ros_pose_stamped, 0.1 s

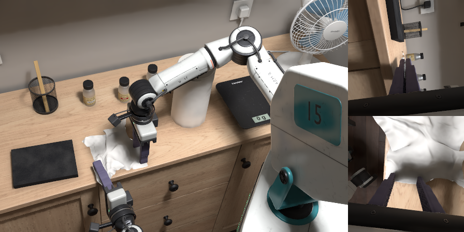R 494 -213 853, 0 1 -100, 70 -72 -1, 53. L 580 -104 863, 76 -65 -5, 4 -3 100, 2. Camera 176 516 1962, 19 -62 -76, -92 -39 9
right_pose: {position: {x: 0.4942, y: -0.2127, z: 0.8533}, orientation: {x: -0.926, y: -0.377, z: 0.001, w: 0.003}}
right_gripper: {position: 0.0526}
left_pose: {position: {x: 0.5797, y: -0.1038, z: 0.8631}, orientation: {x: 0.657, y: 0.306, z: 0.289, w: 0.626}}
left_gripper: {position: 0.0019}

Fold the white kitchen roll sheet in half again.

right_pose: {position: {x: 0.4940, y: -0.2128, z: 0.8509}, orientation: {x: -0.926, y: -0.377, z: 0.000, w: 0.003}}
left_gripper: {position: 0.0000}
